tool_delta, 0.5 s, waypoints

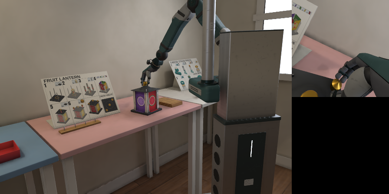R -18 270 1459, -22 97 -13, -51 0 86, 28, tips 12 24 124, 21 68 125, 4 68 125. Base. Camera 437, -1 24 97, 100 4 0

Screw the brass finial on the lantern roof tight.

R501500499502493492501t503501500i500502500m500501500 B500500500
